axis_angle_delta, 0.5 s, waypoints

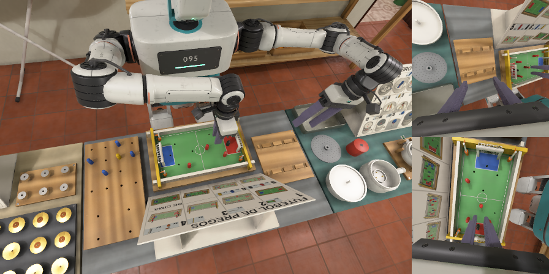R 361 56 83, 0 0 -100, -100 0 0, 20. L 390 363 139, 0 -34 -94, 0 -94 34, 76. Base. Camera 672 -116 747, -43 18 -89, 23 97 8

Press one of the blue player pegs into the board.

right position: -1.1 -19.9 -0.1; rotation: -0.88 0.48 0.00 0.5; gripper: 2.5
left position: 0.0 0.0 0.0; rotation: 1.00 -0.07 -0.04 0.1
